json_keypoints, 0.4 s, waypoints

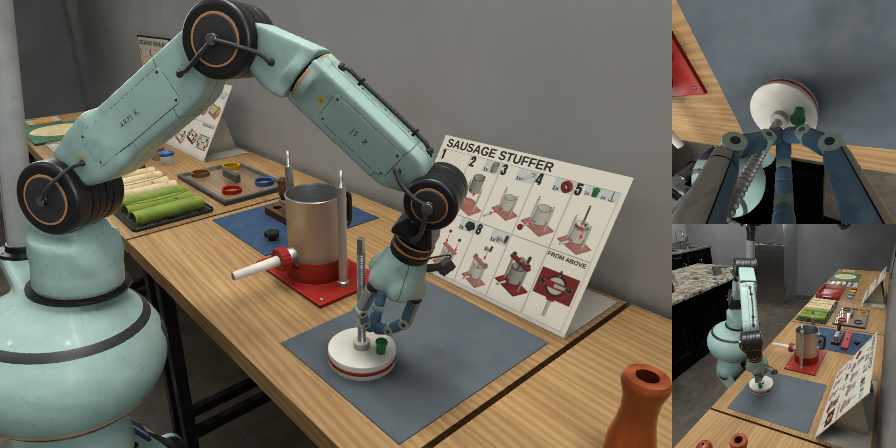R 290 -385 83, -12 34 -93, -67 -73 -18, 0, tips 0 -8 144, 6 3 144, -6 3 144. Base. Camera -196 -913 566, 57 72 -40, 78 -62 -3
{"arm": {"points": [304.4, -425.8, 194.9, 296.3, -377.7, 84.8, 283.0, -392.2, 81.2], "thumb": [0.0, -7.6, 144.4], "index": [5.9, 2.7, 143.6], "middle": [-5.7, 2.8, 143.8]}, "base": [0.0, 0.0, 0.000]}

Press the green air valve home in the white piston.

{"arm": {"points": [304.4, -424.5, 186.9, 298.4, -374.2, 77.3, 280.9, -393.3, 72.7], "thumb": [0.0, -11.1, 145.9], "index": [8.9, 4.7, 145.3], "middle": [-8.6, 3.7, 145.6]}, "base": [0.0, 0.1, 0.000]}
